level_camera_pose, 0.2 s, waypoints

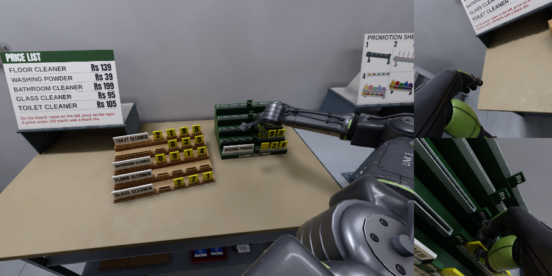R 251 467 593, 33 93 15, -15 -11 98, 2, tips 14 38 124, 24 55 126, 6 55 126, -10 43 56, -22 42 51. L -475 234 101, 0 100 0, 59 0 -81, 96, tips 15 12 123, 21 -106 124, 4 -106 125, -13 -107 122, -28 -104 102. Base. Head -36 40. Camera 569, 0 64 76, 100 0 0
R563617398533593515485489598002t500500500i500500500m500500500r500500500l500500500 L381559275500600500559500419096t500500500i500500500m500500500r500500500l500500500 B500500500 E500500

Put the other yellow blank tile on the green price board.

R563615398533593515485489598007t500496500i500504500m500504500 L381558275500600500559500419096
